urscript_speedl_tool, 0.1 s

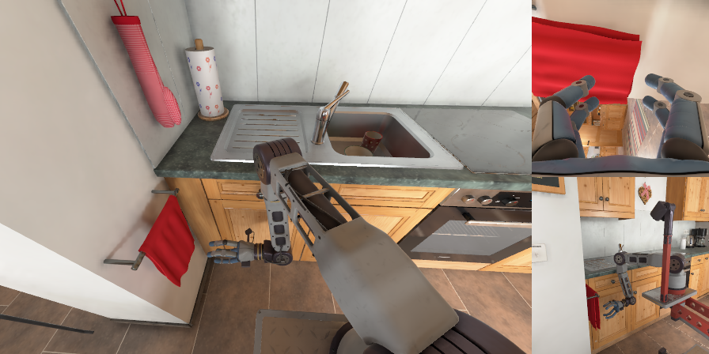R -190 681 295, -100 5 0, 5 99 15, 70, tips 18 -43 147, 18 43 147, -18 43 147, -18 -43 147. Base. Camera 1260, 0 69 72, 100 0 0

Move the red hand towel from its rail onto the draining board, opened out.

speedl(in_tool([-0.037, 0.161, 0.046, 0.69, 0.21, 0.44]), a=5)
rq_move(113)
set_thumb([0.000, 0.000, 0.000])
set_index([0.000, 0.000, 0.000])
set_middle([0.000, 0.000, 0.000])
set_ring([0.000, 0.000, 0.000])
set_base([0.000, 0.000, 0.00])
